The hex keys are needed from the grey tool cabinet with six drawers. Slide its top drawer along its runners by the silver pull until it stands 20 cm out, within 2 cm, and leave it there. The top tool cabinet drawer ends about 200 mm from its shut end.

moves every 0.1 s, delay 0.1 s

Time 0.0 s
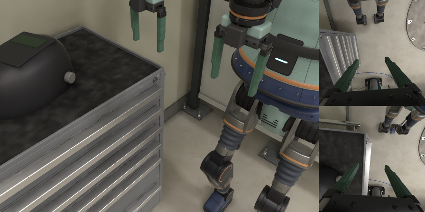C541 R495601428499600500572501431080e488573491 L542595373499600499573500431080e607543347

hold
L499501501
L498502501501500501500
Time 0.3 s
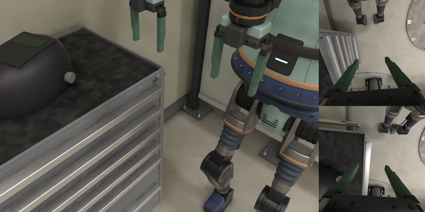C541 R495601428499600500572501431080e488573491 L542595373499600499573500431080e607543347

L497504502502500502500
L496506504502499504500
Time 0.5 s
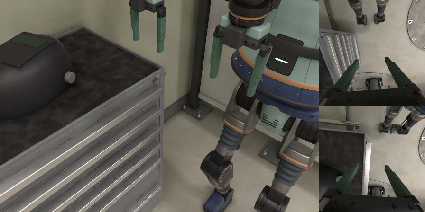C541 R495601428499600500572501431080e488573491 L541596374497600500573502431080e607544346

L494508506503499505500
L492510507504499506500
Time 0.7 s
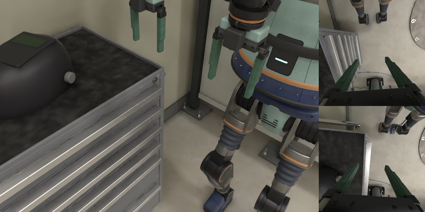C541 R495601428499600500572501431080e488573491 L540598375493600502573506432080e607545345

L491513508505499507500
L490515510506498509496
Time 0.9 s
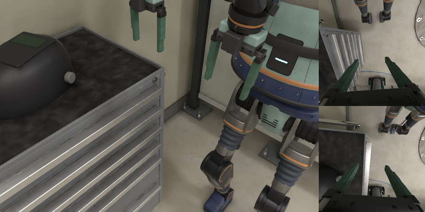C541 R495601428499600500572501431080e488573491 L538600377489599506573512433080e608547344

L488516511506498510500
L487517512507498510495
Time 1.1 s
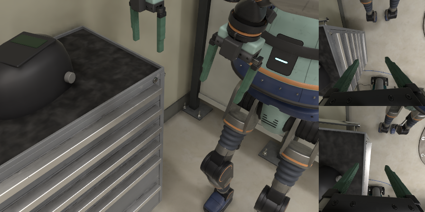C541 R495601428499600500572501431080e488573491 L535604379481598510573521435080e609550342

L486518513508498511500
L486520514508498512500
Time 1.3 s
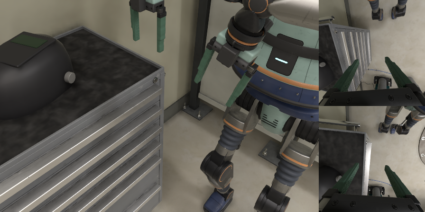C541 R495601428499600500572501431080e488573491 L533607381475596514572528437080e609552341

L485521515508498513500
L484521516509498513497
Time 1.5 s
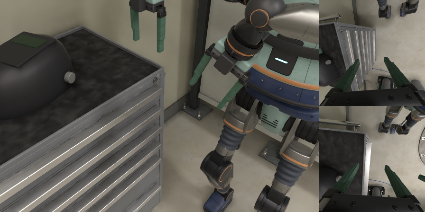C541 R495601428499600500572501431080e488573491 L529613385464591520570541441075e611558337

L483521516509497514500
L483521515509497514500e503520494
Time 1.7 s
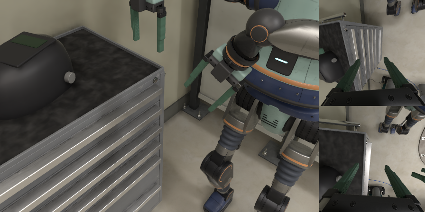C541 R495601428499600500572501431080e488573491 L526616388457587525567549444072e611560336

L483521515509497514500
L483522515510497515496
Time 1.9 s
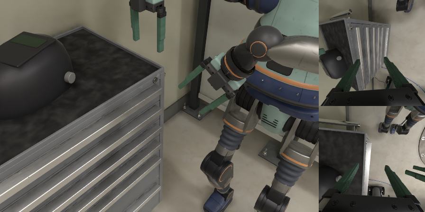C541 R495601428499600500572501431080e488573491 L521622392445578530561562451072e612567335

L483522515510498515500
L484522515509498515500
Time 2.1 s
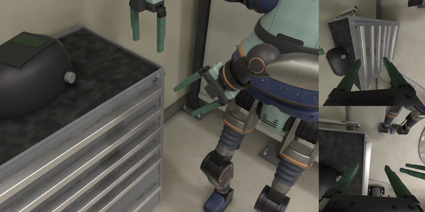C541 R495601428499600500572501431080e488573491 L518627395437569535555572457068e612574334

L484522516509497514500
L485521517510497514497
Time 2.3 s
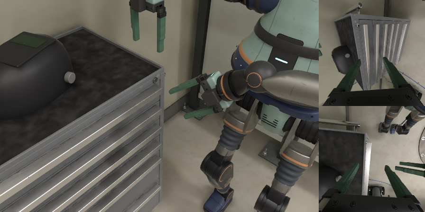C541 R495601428499600500572501431080e488573491 L514632399429560538547580463068e612583334

L484519515510498514500
L484520513509498514500
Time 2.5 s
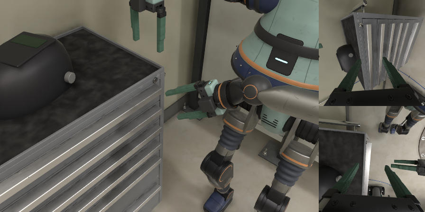C541 R495601428499600500572501431080e488573491 L511637403423549541540587470065e613595336

L485519513508497514500
L487518513508497513500
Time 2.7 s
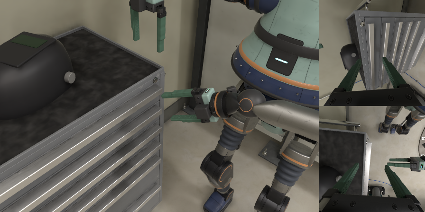C541 R495601428499600500572501431080e488573491 L507641406418538542531592477065e615608340

L488518513508497513500
L488516511507497512497
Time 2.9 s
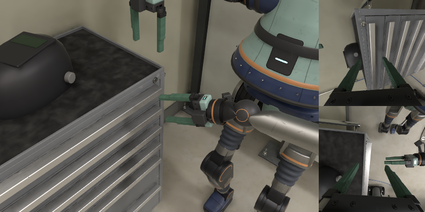C541 R495601428499600500572501431080e488573491 L505644408415530543525595482065e616614343

L489516510507498511500
L490515509506498510500
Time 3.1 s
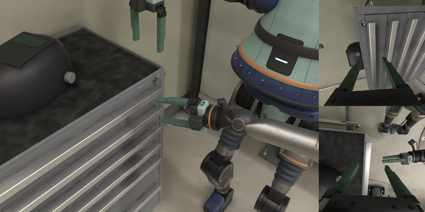C541 R495601428499600500572501431080e488573491 L502648411411518543515598489062e618627353

L491513509505498508500
L493511508505498507500
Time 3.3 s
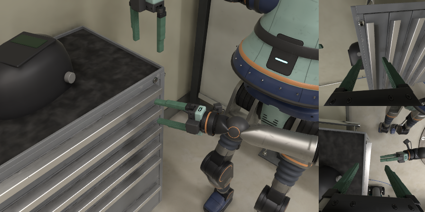C541 R495601428499600500572501431080e488573491 L500651413410511542509599493062e618632359

L494509507504498507500e496510517
L495508505503499505497e494504511
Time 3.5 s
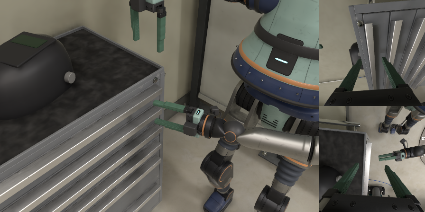C541 R495601428499600500572501431080e488573491 L499653415409505542503600496062e618635363

L495505503503499504497e494502507
L498504503e496501505
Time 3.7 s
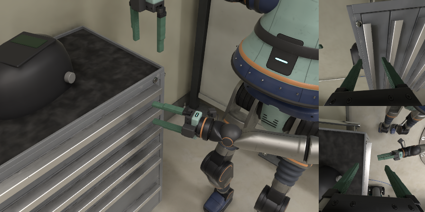C541 R495601428499600500572501431080e488573491 L498655416409501541500600499059e616635365

L499502501e498500502
L500501500500500501500e499500501
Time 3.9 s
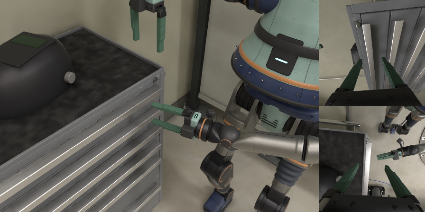C541 R495601428499600500572501431080e488573491 L498655416409500541500600499059e616635365

L500500500e500501500
hold
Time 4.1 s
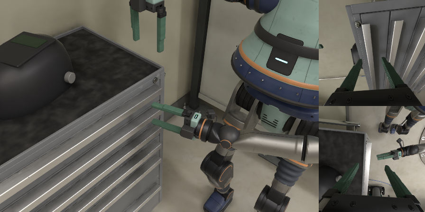C541 R495601428499600500572501431080e488573491 L498655416409499541499600499059e616635365

hold
hold
L500500500e497496496
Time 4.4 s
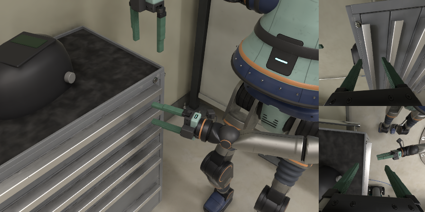C541 R495601428499600500572501431080e488573491 L498655416409499541499600499059e616635365

Le496494494
Le496494494
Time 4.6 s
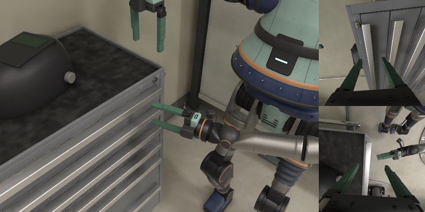C541 R495601428499600500572501431080e488573491 L498655416409499541499600499059e615634364

Le496494495
L498500501
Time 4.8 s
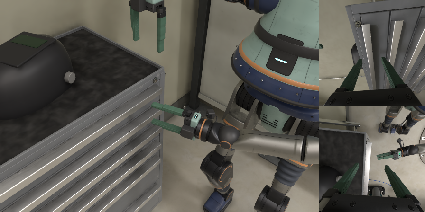C541 R495601428499600500572501431080e488573491 L498655416409499541499600499059e614633363

L495499502
L492498504
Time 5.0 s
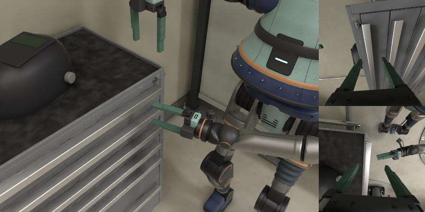C541 R495601428499600500572501431080e488573491 L497655416409499541499600499059e613632363

L490498504
L487498505
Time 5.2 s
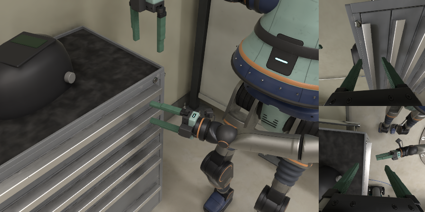C541 R495601428499600500572501431080e488573491 L495654417409499541499600499059e611632364

L484498506
L482498508
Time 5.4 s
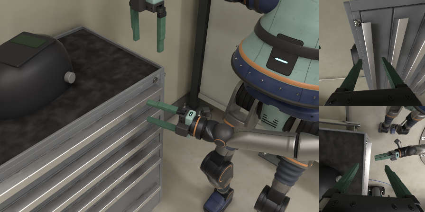C541 R495601428499600500572501431080e488573491 L493654418409499541499600499059e609631365

L483499508
L484500507
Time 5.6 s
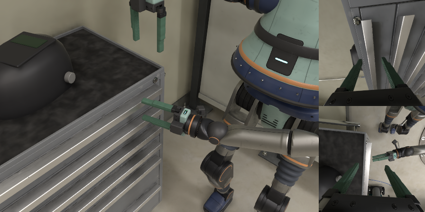C541 R495601428499600500572501431080e488573491 L488654420409499541499600499059e603629369

L485500507
L486500507
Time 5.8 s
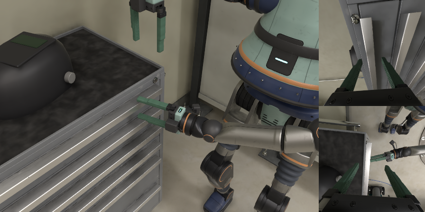C541 R495601428499600500572501431080e488573491 L485654421409499541499600499059e600628371

L488500505
L492500503
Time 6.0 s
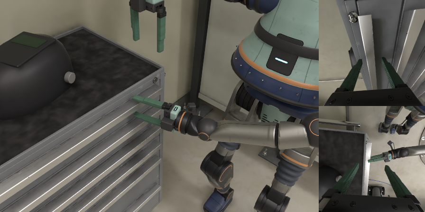C541 R495601428499600500572501431080e488573491 L482654423409499541499600499059e597626373

L495500502
hold
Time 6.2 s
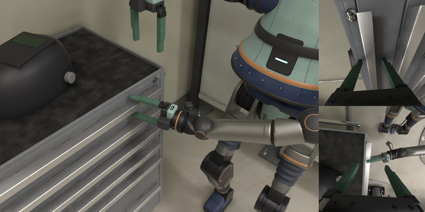C541 R495601428499600500572501431080e488573491 L480654424409499541499600499059e596626374

hold
L500501500500500500460
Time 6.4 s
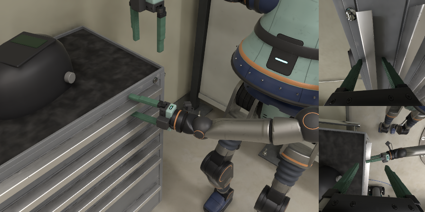C541 R495601428499600500572501431080e488573491 L480653424409499541499600499059e596625375

L500501500500500500460
L500500500500500500460
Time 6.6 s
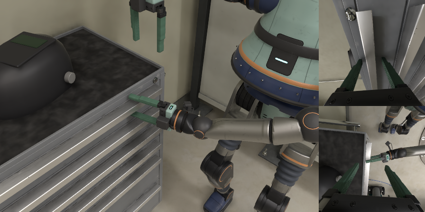C541 R495601428499600500572501431080e488573491 L480654424409499541499600499050e595625375

L500499499500500500460
L500500499500500500463
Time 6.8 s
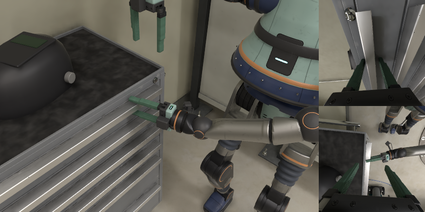C541 R495601428499600500572501431080e488573491 L480654424409499541499600499032e596625375

hold
hold
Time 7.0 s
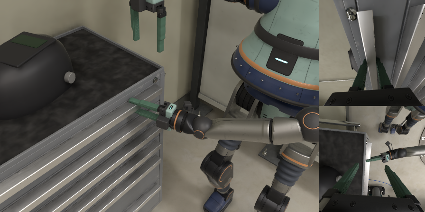C541 R495601428499600500572501431080e488573491 L480653424409499541499600499024e595625375

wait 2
L501502499
L502502498
L503502497
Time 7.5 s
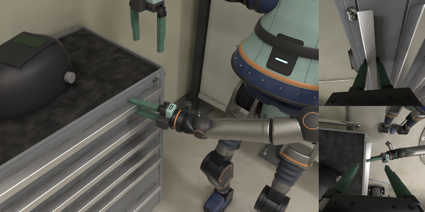C541 R495601428499600500572501431080e488573491 L480653424409499541499600500024e596625374

L505501496
L506501494
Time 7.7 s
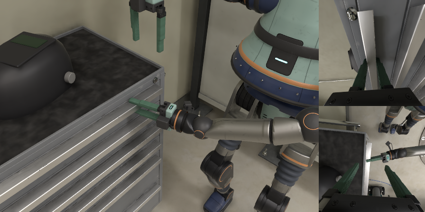C541 R495601428499600500572501431080e488573491 L480653424409499541499600500024e596625374

L507501494
L508501492
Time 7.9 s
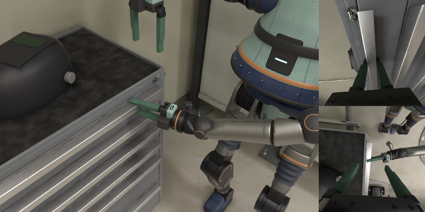C541 R494601428499600500572501431080e488573491 L481653423409499541499600500024e597626373

L509501492
L510501491
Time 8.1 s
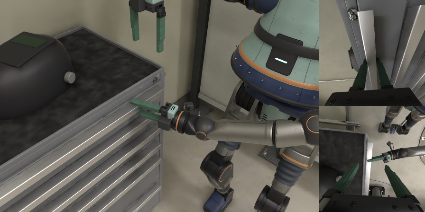C541 R495601428499600500572501431080e488573491 L482653422409499541499600499024e598626371

L510501491
L510501492
